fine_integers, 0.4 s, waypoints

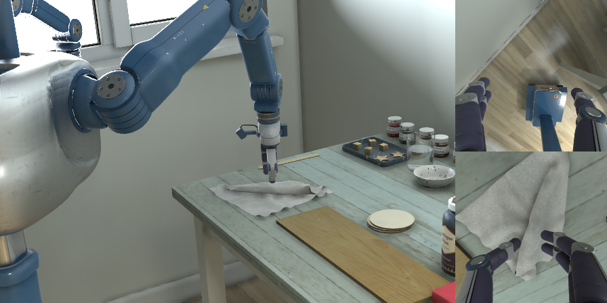R 548 -385 63, 8 3 -100, 94 34 8, 32, tips 0 -25 145, 12 24 146, -12 24 146. L 659 225 187, 0 0 -100, 0 -100 0, 126, tips 0 75 145, 12 -74 147, -12 -74 147. Camera -1117 -874 759, 88 32 -34, 31 -95 -8
54811,-38514,6347,17756,25294,1049,3191,0,-2519,14527,1151,2353,14636,-1152,2410,14648,65897,22531,18656,-31401,-16,37,12610,0,7515,14544,1152,-7409,14653,-1152,-7409,14653

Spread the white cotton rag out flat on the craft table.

54726,-38642,1289,17727,25302,1045,3150,0,-2463,14588,1151,2345,14701,-1152,2404,14578,65921,22527,18652,-31401,-16,9,12610,0,7515,14544,1152,-7409,14653,-1151,-7409,14653
